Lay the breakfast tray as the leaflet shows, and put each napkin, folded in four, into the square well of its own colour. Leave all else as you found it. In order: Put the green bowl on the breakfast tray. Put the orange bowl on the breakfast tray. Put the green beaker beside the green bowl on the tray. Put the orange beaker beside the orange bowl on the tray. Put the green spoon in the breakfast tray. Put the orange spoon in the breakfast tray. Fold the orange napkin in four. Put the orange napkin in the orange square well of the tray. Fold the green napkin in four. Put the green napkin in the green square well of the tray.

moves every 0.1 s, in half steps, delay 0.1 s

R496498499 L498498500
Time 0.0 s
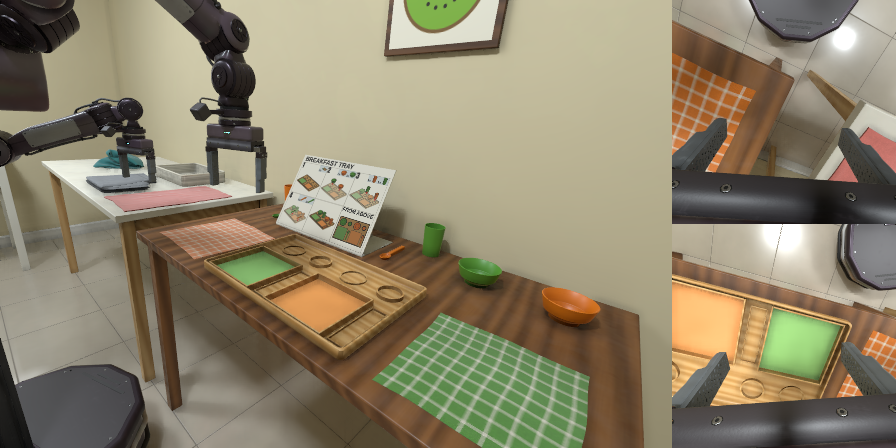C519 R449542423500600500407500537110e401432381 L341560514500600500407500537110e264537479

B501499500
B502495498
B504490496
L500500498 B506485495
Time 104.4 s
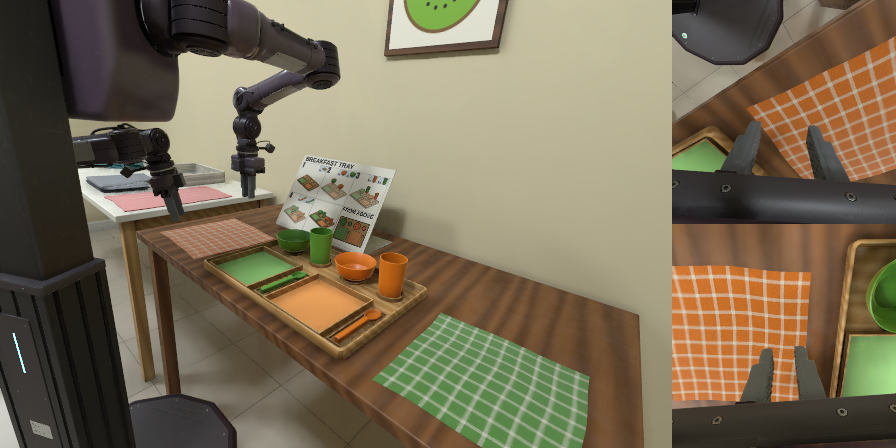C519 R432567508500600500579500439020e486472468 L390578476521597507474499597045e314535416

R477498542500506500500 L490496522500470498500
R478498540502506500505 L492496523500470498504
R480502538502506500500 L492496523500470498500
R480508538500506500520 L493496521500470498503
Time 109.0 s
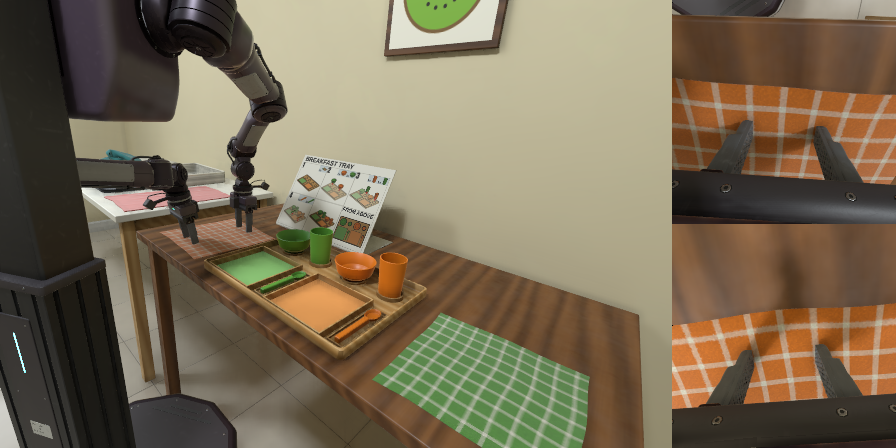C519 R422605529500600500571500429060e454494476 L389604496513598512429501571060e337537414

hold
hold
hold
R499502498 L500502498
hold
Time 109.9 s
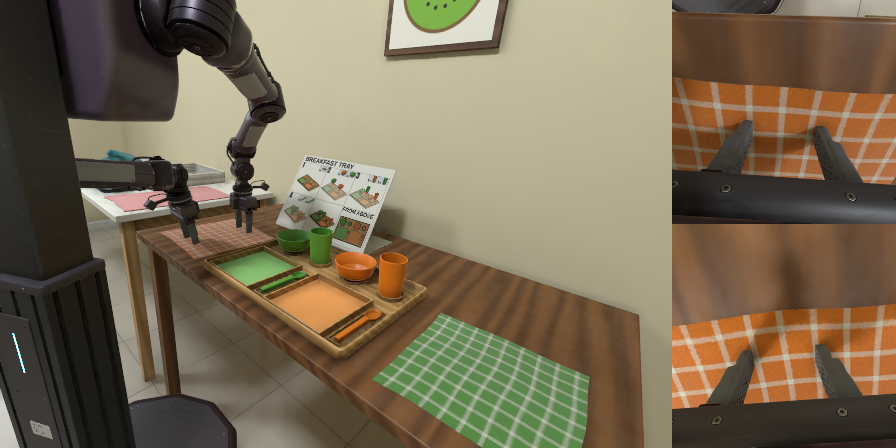C519 R422605529500600500570500429060e454494476 L389604496513598513429500571060e337537415

R499504496500500500490 L500504498498500500490
hold
hold
R500504498500500500503 L499504496500500500503
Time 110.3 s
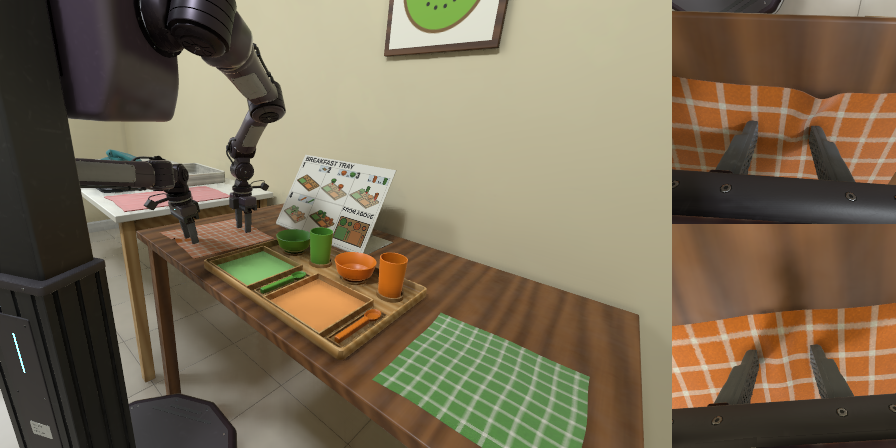C519 R422605529500600500570500429050e454494476 L389604496513598512429500570050e337537415

R500504498500500500493 L501504496500500500494
hold
L499504498500502500490
R501504496500500500504 L499504498500502500490
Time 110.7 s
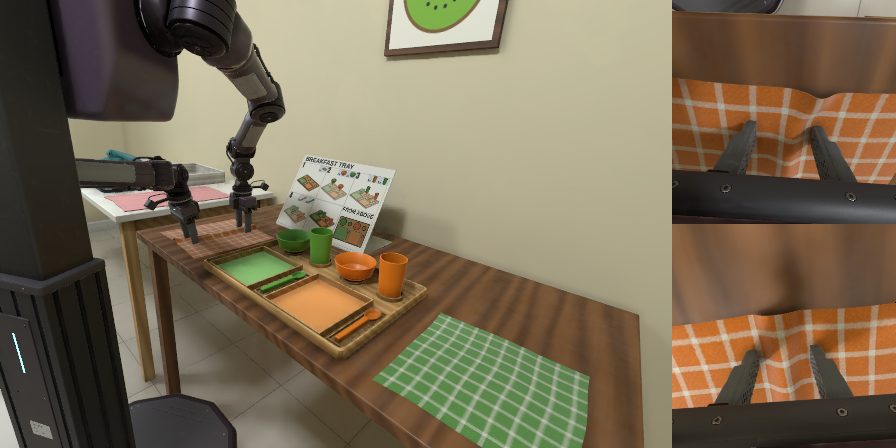C519 R422605529500600500570500429046e453494476 L389604496513598512429500571048e337537415

R501504496500500500490
L500504498500500500503
L500504498500500500494e513500499
L499504498500500500490
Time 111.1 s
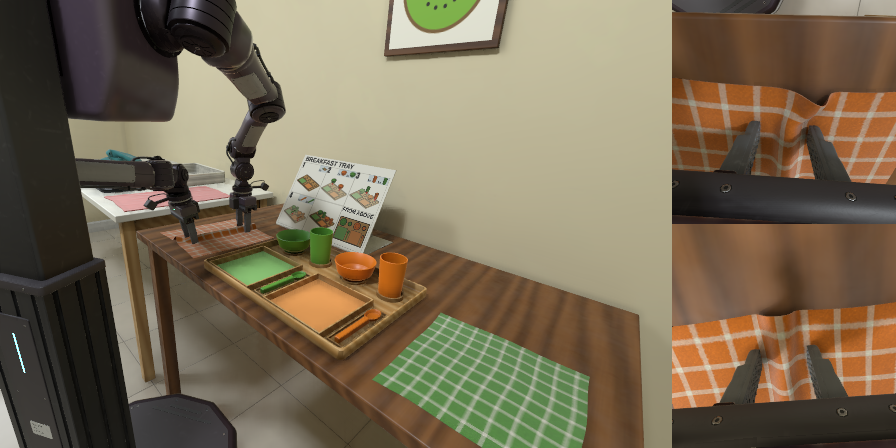C519 R422605529500600500571500429037e454494476 L389604496513598512429500571046e338537415

L499504498500500500490
L499504498500500500490
L500504498500500500503
hold
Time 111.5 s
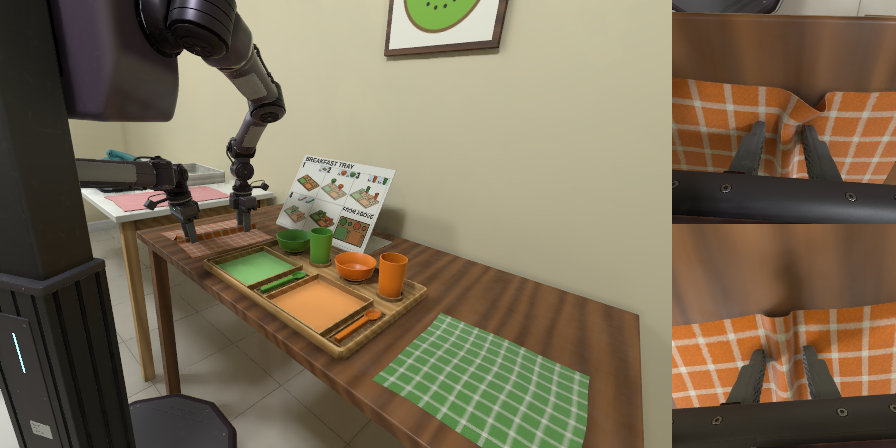C519 R422605529500600500570500429037e454494476 L389604496513598513429500571036e338537415

R501504496500500500505
R501504496500500500493 L499504498498500500490
L499504498498500500490
L499504498500500500490
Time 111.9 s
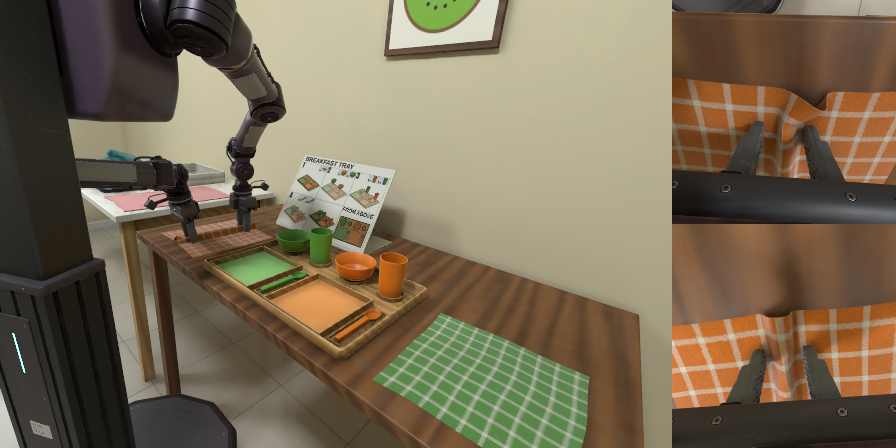C519 R422605529500600500570500429037e454494476 L389604496513598512429501571039e338537415

hold
L499504496500500500503
hold
L499504498
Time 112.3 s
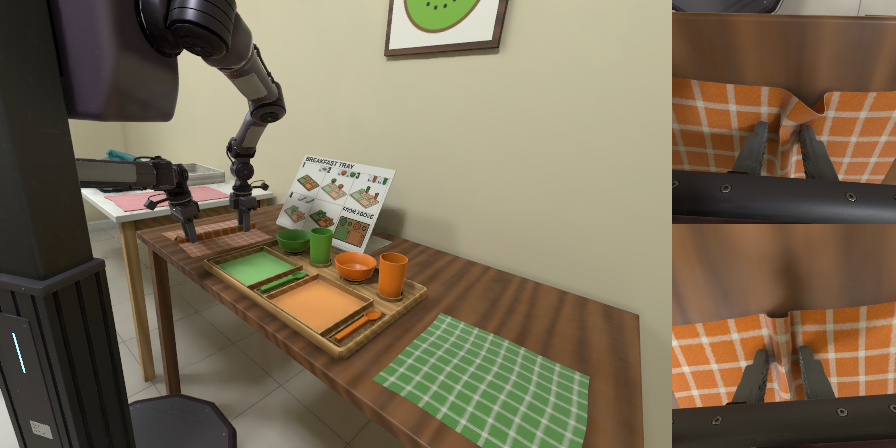C519 R422605529500600500570500429030e454494476 L389604496513598512429500571032e338537415

hold
R500504498500500500505
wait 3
R500504498500500500504
R501504496500500500496
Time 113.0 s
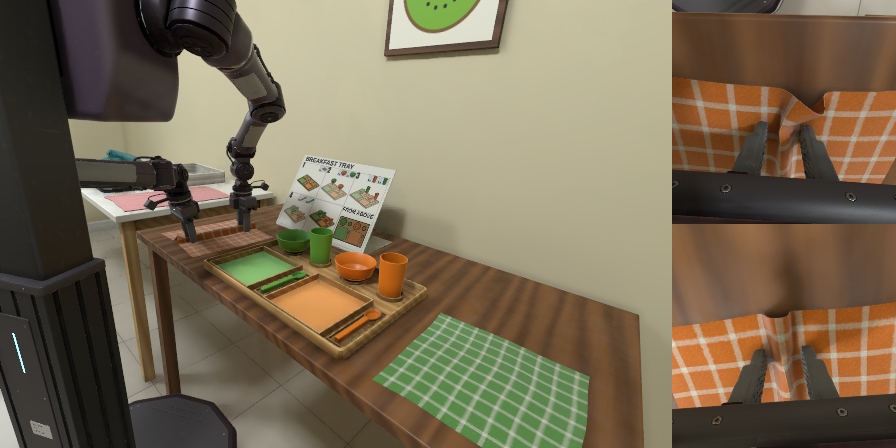C519 R422605529500600500570500429035e454494476 L389604496513598512429500571032e338537415

hold
hold
R501504496500500500490 L499504498500500500490
L499504498500500500490
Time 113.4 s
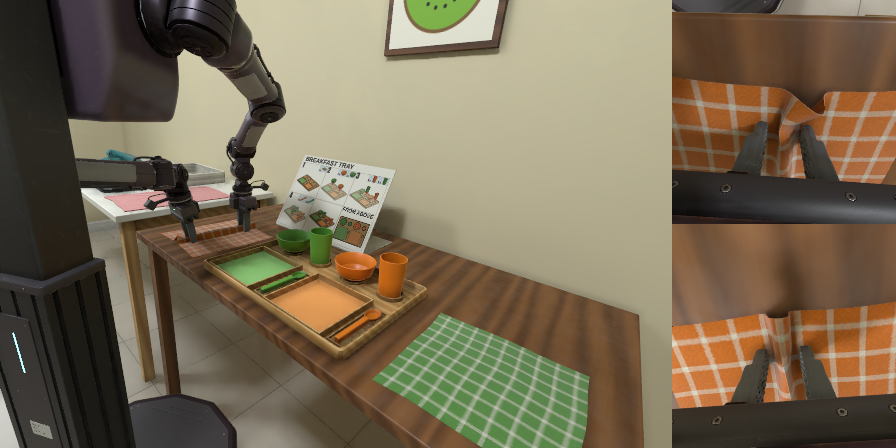C519 R422605529500600500570500429025e454494476 L389604496513598513430500571032e338537415

L499504498500500500490
hold
L499504498498500500503
hold
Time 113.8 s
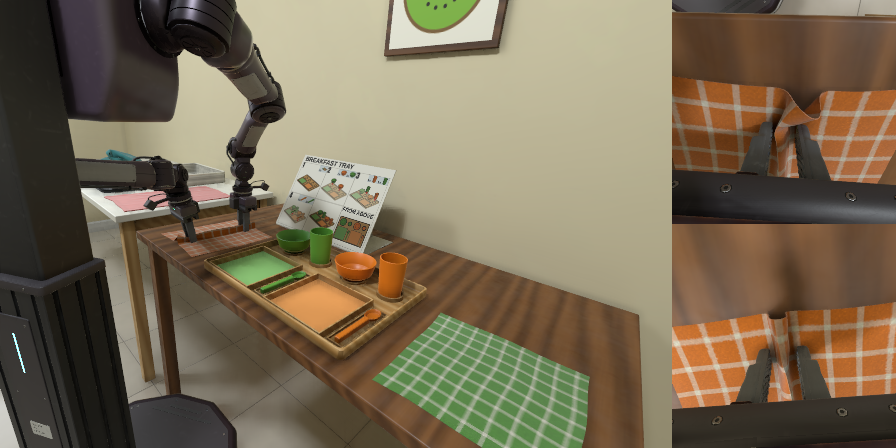C519 R422605529500600500570500429025e454494476 L389604496513598512430501571022e338537415

R500504498500500500490 L499504498500500502494
R500504498500500500490
R500504498500500500490 L499504498500500500490
hold
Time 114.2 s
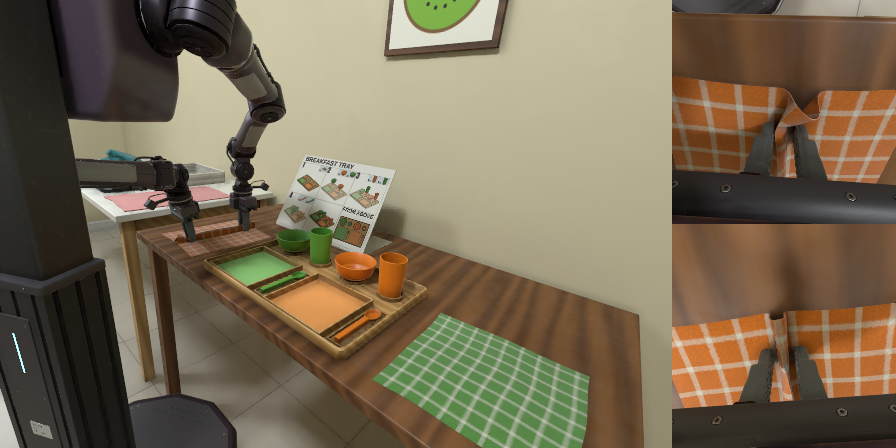C519 R422605529500600500570500429016e454494476 L389604496512598512429500571015e338537415

R501504496500500500503 L499504498500500500503
hold
R501504496500500500494 L500504498500500500494
hold
hold
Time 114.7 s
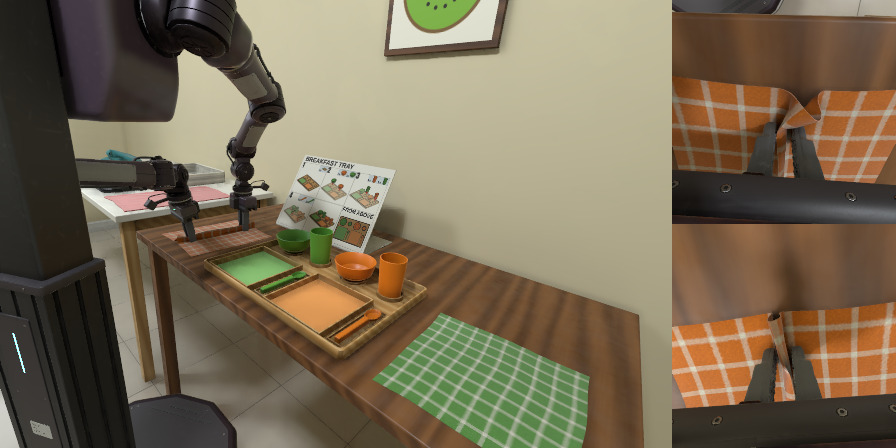C519 R422605529500600500570500429015e454494476 L389604496513598512429500571013e338537415

L499504498
hold
hold
hold
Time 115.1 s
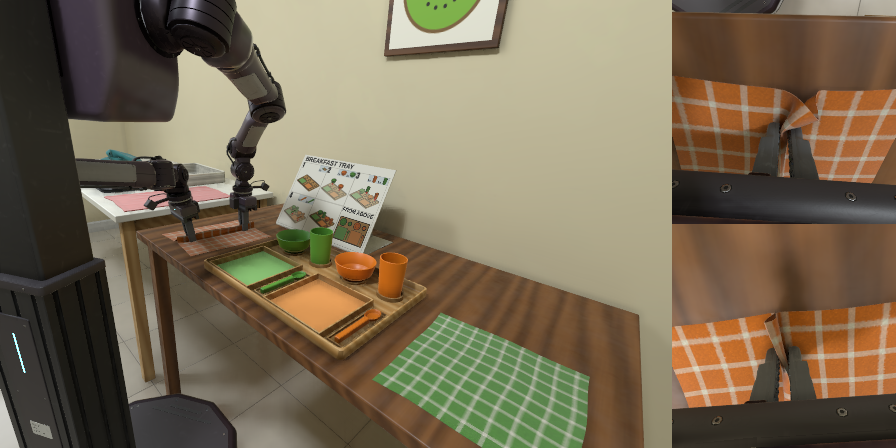C519 R422605529500600500570500429009e454494476 L389604496513598512429500571009e338537415

R499504498
R499504498500500500497 L499504498500500500497
hold
R501504496500500500504 L499504498500500500497
hold
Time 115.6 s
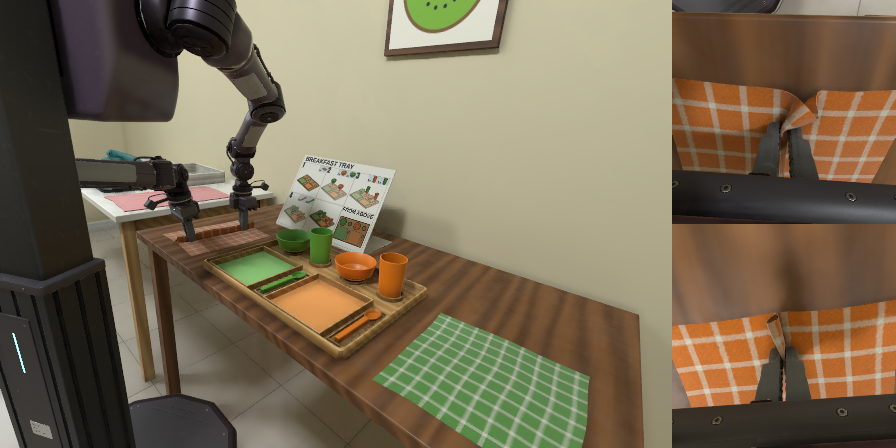C519 R422605529500600500570500429003e454494476 L389604496513598513429500571003e338537415

L499504498498500500504
hold
R501504496500500500495 L499504498500500500495
hold
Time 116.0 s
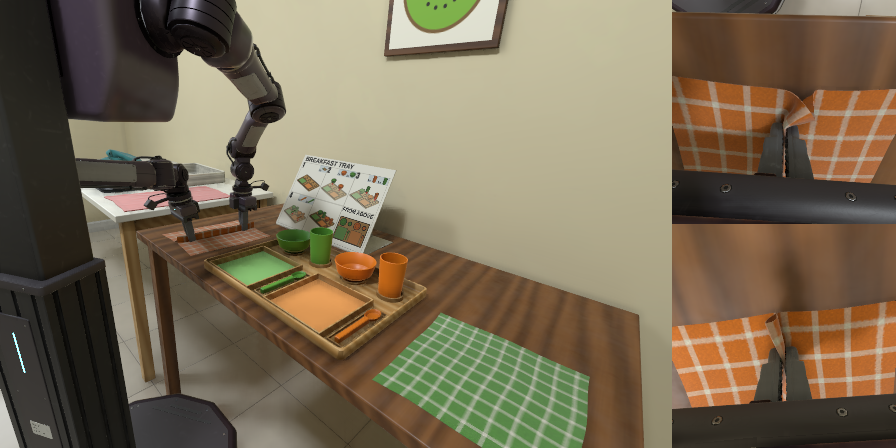C519 R422605529500600500570500429004e454494476 L389604496513598512429501571003e338537415

hold
hold
hold
hold
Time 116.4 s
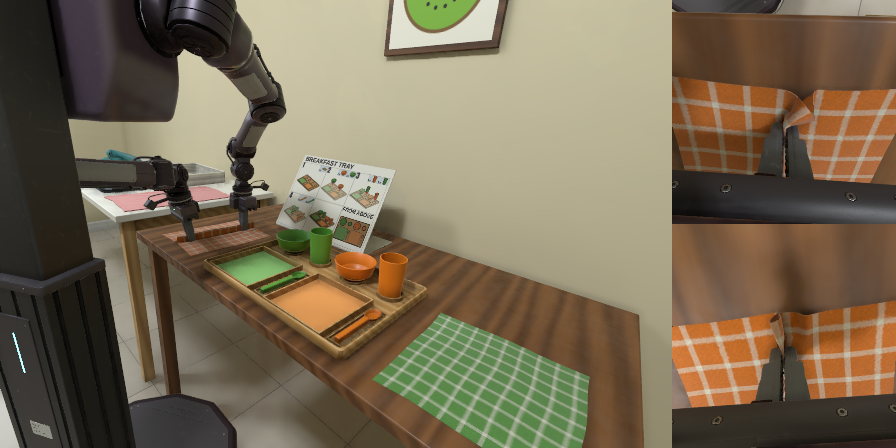C519 R422605529500600501570501429002e454494476 L389604496513598512430501571002e338537415

hold
hold
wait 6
Le490502506
Le468504513
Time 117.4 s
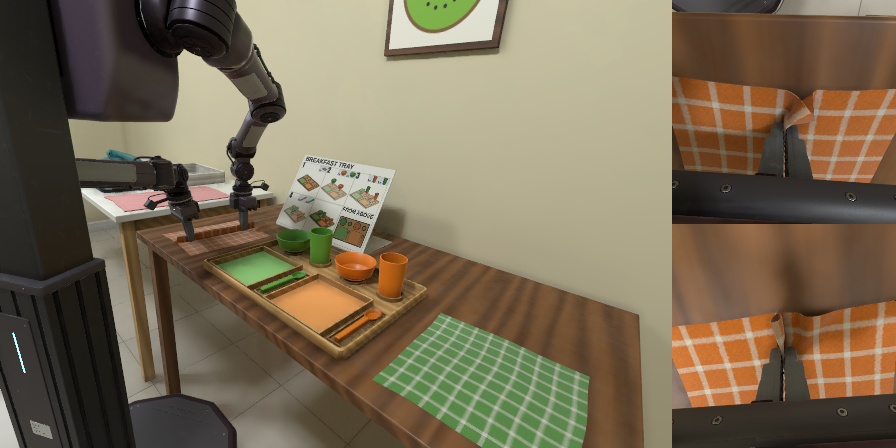C519 R422605529500600501570501429002e454494476 L389604496513598512429500571002e337537415

Le459504517
Le461504515
Le465504516
Le469502519
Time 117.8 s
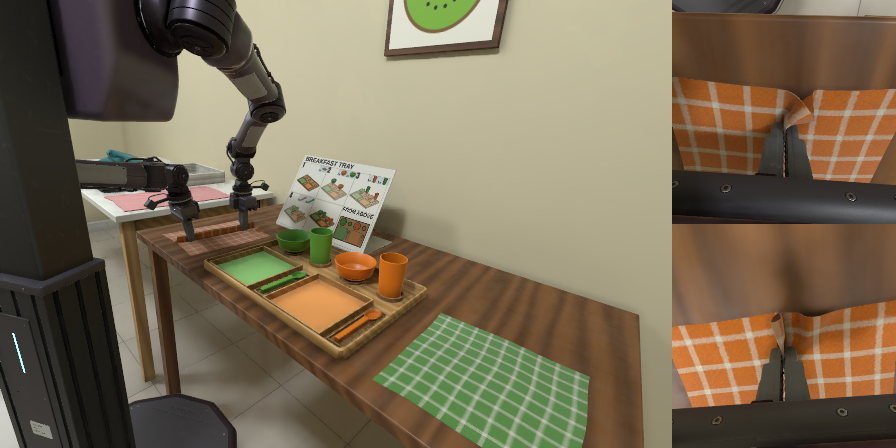C519 R422605529500600501570501429002e454494476 L389604496513598512429500571002e327538419

Le472500522
Le473500524
Le477502527
Le478502530
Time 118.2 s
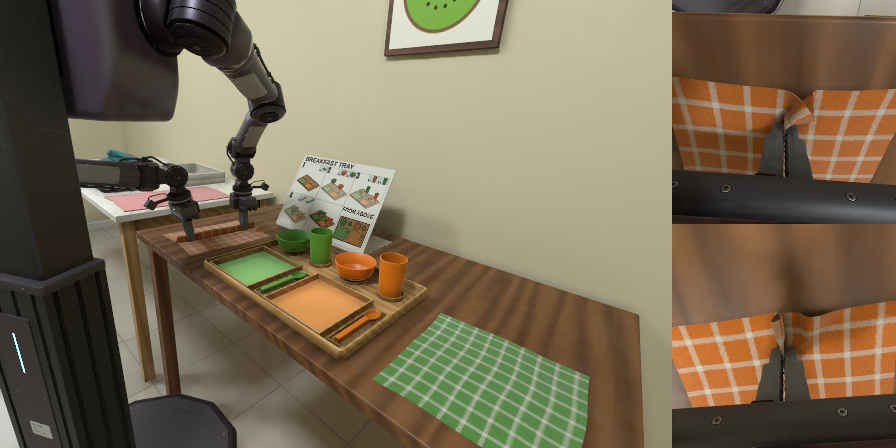C519 R422605529500600501570501429002e454494476 L389604496513598512429500571002e320538424

Le482500533
Le482498539
L500504498e481498545
Le482496549
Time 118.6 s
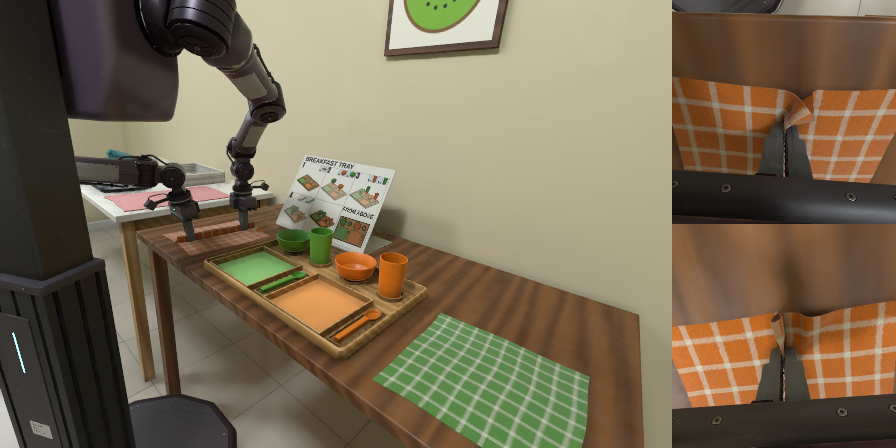C519 R422605529500600501570501429002e454494476 L389604496513598513429500571002e315538432

Le481494553
Le479490559
Le480486565
Le480482571
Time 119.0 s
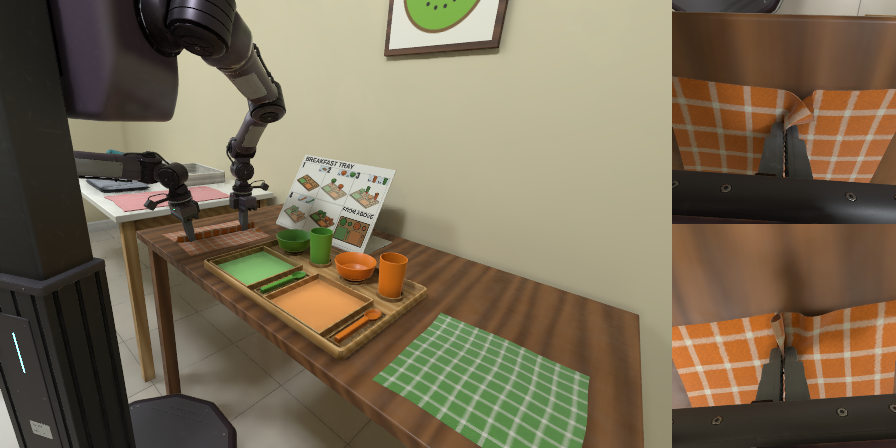C519 R422605529500600501570500429002e454494476 L389604496513598513429500571002e311535445

Le479478575
Le481472576
L499504498e490480551
Le499492520
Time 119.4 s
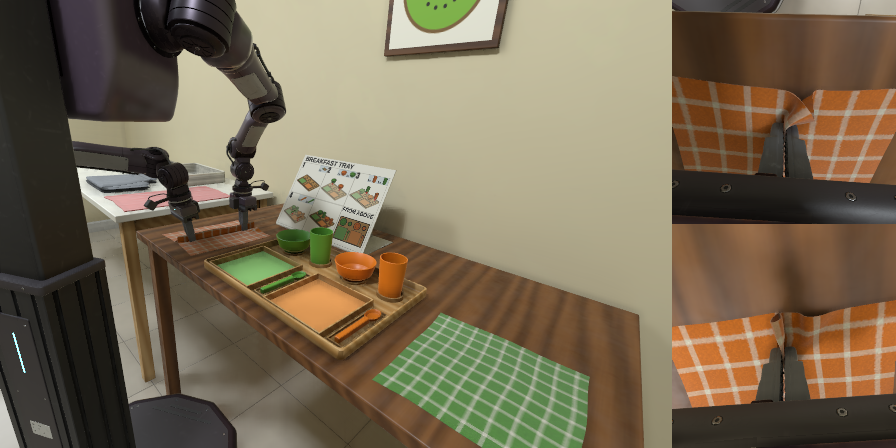C519 R422605529500600500570500429002e454494476 L389604496513598512429500571002e307530458

hold
hold
R500498498 L499498498
R500490498 L499492498
R500480498 L499482498
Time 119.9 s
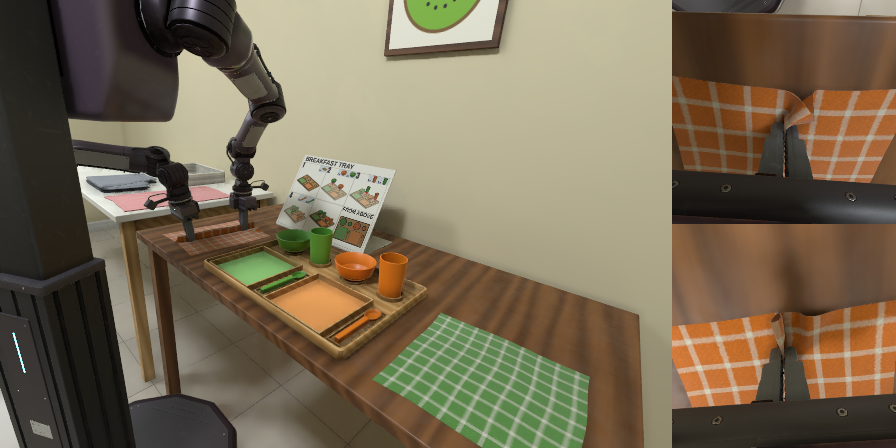C519 R422605529500600500571500429002e454494476 L389604496513598512429501571002e307530459

R499472498 L499474498500498500500
R499468498500498500500 L499470498
R499464498 L500468498
R498464500e506476508 L500466500
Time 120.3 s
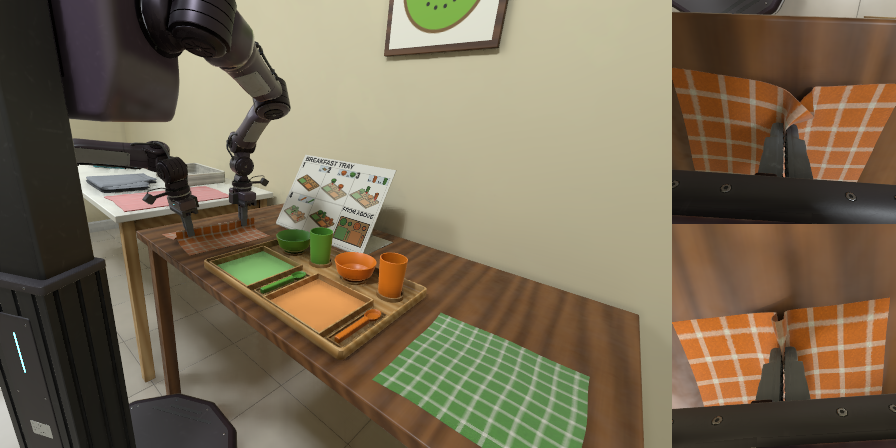C519 R422598530500600501571501430002e458490477 L389598496513598512429501570002e308531457

R499462504e504474507 L500464500
R497462503500498500500 L500462500502498500500e519500513
R493464502 L500462502e494468566
R491464504502498500500 L493466502500498502500e479440604
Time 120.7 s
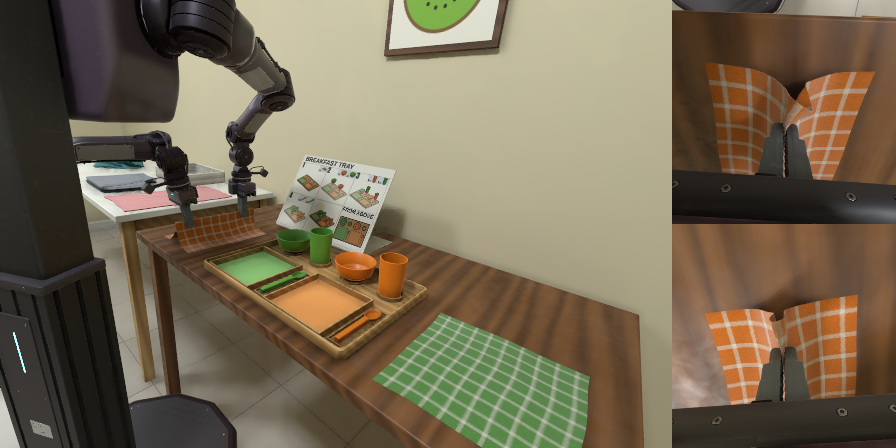C519 R421590531500600501572501430002e460484478 L389590496513598513428500570002e310530463

R490464506501498502500 L486468505499498504500e477432601
R488466505 L486466507e483434584
R486466507501498502500 L486464507500498502500e487436571
R482468506 L486466507501498502500e490442557
